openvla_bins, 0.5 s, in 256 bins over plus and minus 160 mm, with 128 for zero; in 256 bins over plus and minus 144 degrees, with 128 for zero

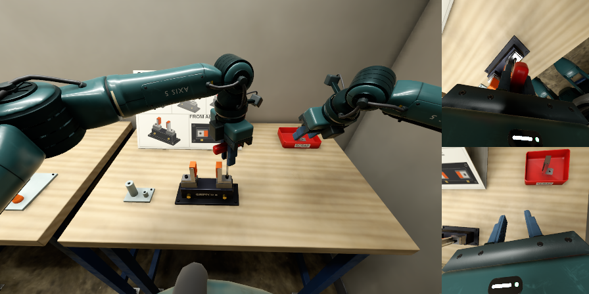R 241 -35 519, -13 33 93, 97 -13 18, 38. L 19 28 464, -1 78 63, 48 55 -68, 17. Base. Head -8 39. Camera 469, 0 -78 -63

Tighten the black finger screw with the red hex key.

128 128 128 128 128 128 88 129 129 127 128 172 163 0 128 128 128 128 128
